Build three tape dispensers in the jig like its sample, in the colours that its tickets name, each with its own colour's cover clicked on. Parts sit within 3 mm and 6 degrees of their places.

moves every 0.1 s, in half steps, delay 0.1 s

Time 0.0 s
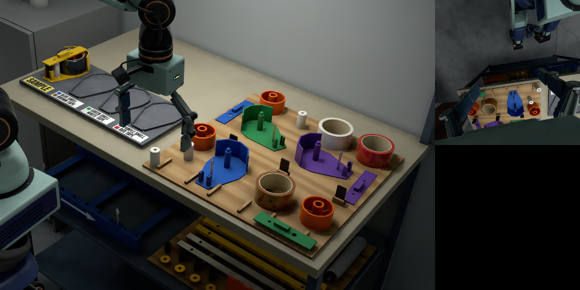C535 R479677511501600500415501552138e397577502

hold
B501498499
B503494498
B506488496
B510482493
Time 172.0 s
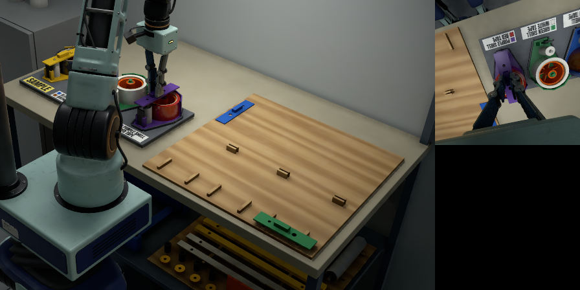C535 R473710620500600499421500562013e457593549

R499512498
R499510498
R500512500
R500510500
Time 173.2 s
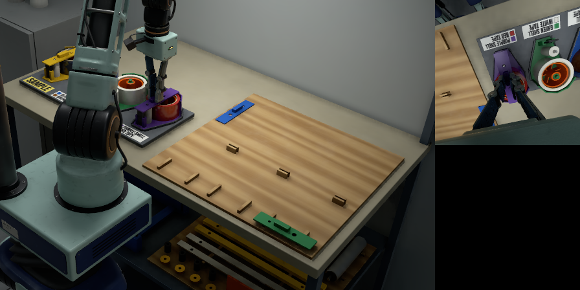C535 R473714620500600500421500562013e457594551

R499524498
R499522498
R499516498
R499508498
R499502498
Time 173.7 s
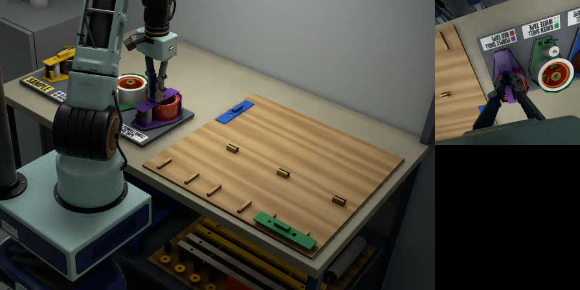C535 R473714620500600500421500562013e457594551

R499498498
hold
hold
R499502498
R499504498498500501514
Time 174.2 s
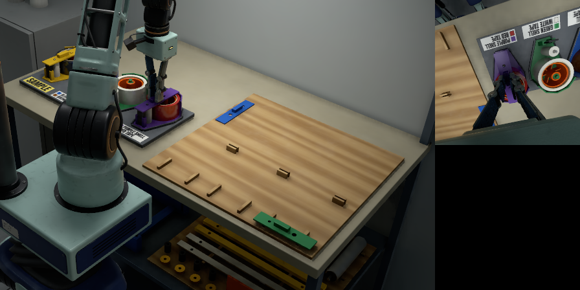C535 R473714620500600500421500562013e457593551

R499504498498500501511
R500504500
hold
hold
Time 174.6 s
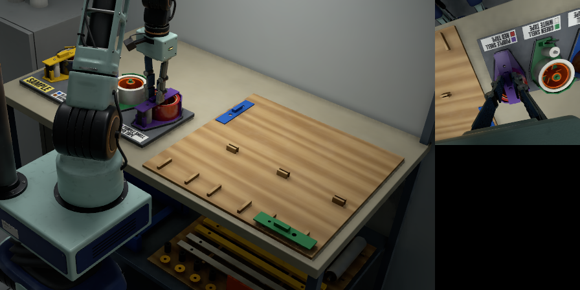C535 R473715620499600499421500562024e457594551

hold
R501486498
R507470490500504500500
R526454466500514500500
R545450439500526500504
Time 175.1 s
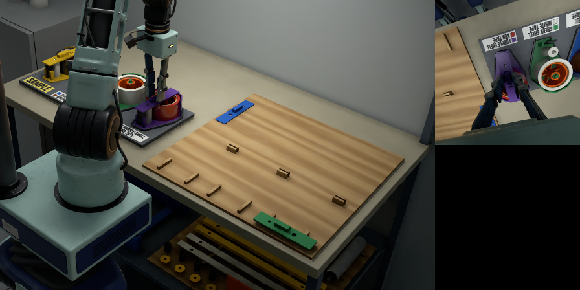C535 R473712619499600499422500562024e457592549

R562462416500534500500
R570480401498540501500
R576492395498542501497
R576498395498542499500
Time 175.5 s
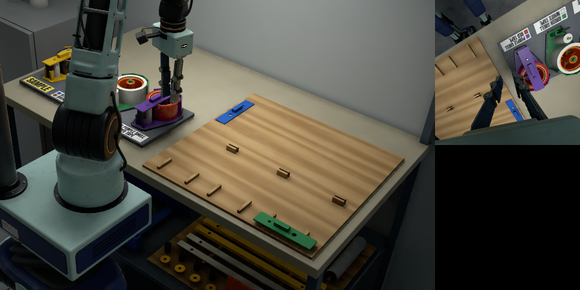C535 R485704602499600500439500579028e458585535

R575502396498542499500
R576504395498542499500
R575502396498542499500
R576502395498542499500
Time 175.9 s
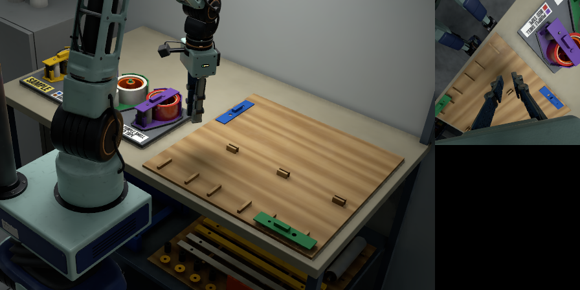C535 R502704579499600500467500594025e460581523

R576502395499542498500
R576502395499544498506
R575502396498542499500
R575502398498542499500
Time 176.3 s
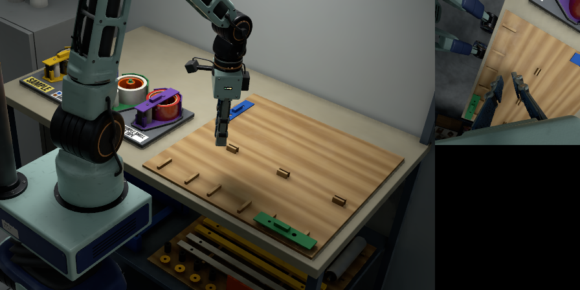C535 R518704555499600501499499600027e462579516

R577502397498542499500
R576502395498542499500
R576504395498542499500
R575508398498542499500e548516516
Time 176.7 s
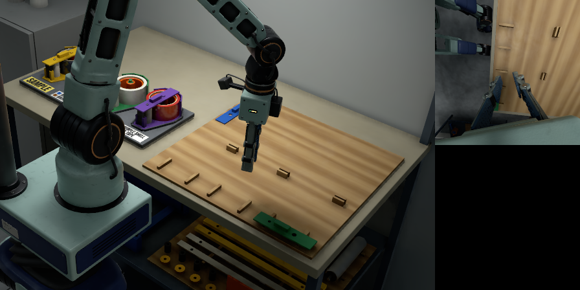C535 R534705533499600500531500595031e468580515

R569518406498538499503e555522520
R560524417499534498503e556524515
R541528445499522498503e544520510
R522526473498510499496
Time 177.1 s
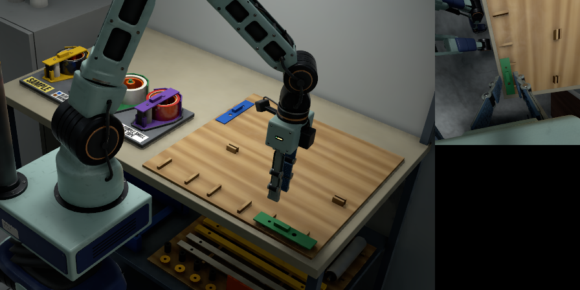C535 R549708512499600500557500582034e480585518

R506518492498504499500
hold
hold
hold
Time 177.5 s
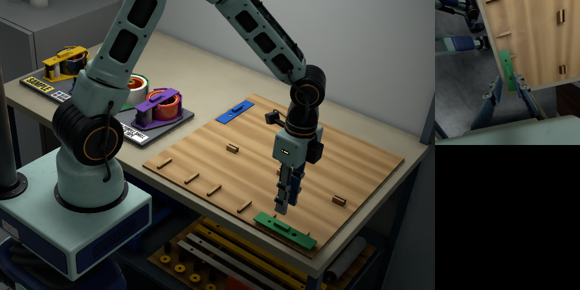C535 R551712508499600500561501579030e484587519

hold
R501514502
R501530504500502500500
R501554504
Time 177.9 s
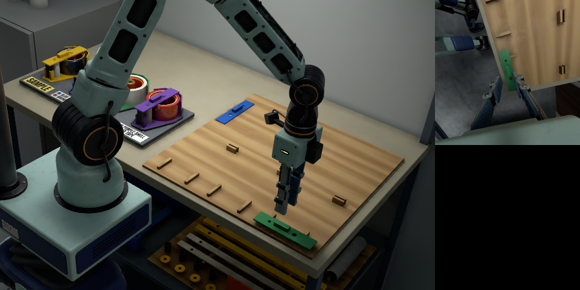C535 R551713508500600499561501579030e485587520

R499568502
R498560501
R500538500
R500518500
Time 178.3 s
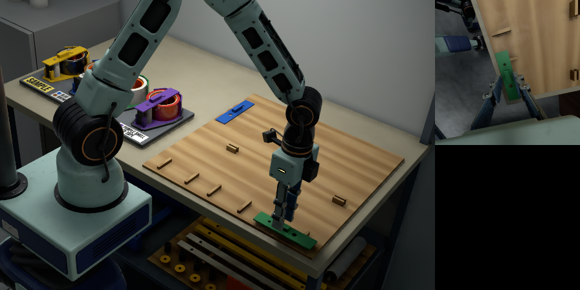C535 R551725509499600499562501579030e492592523

hold
hold
R500500500500500500470
hold
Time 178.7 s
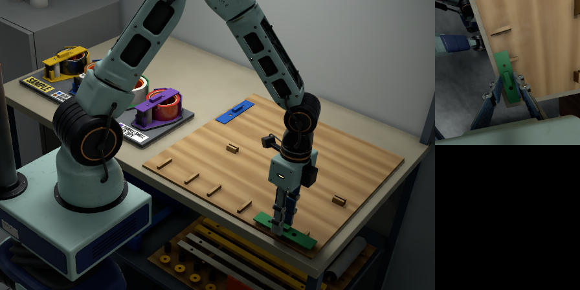C535 R551727509500600499562501579030e494593523

hold
hold
hold
hold
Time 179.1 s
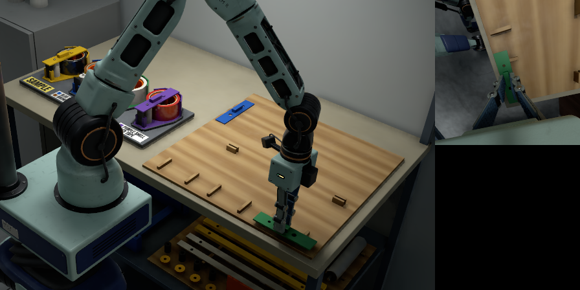C535 R551727509500600499562501579013e494593523

hold
hold
R500486500
R500466500
R499438502
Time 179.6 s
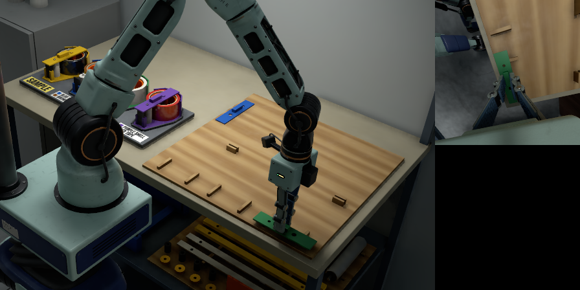C535 R551726509500600499562501579013e493593523

R493418510498496501500
R471418537499486502500
R448432565501478502500
R434456583500472500500
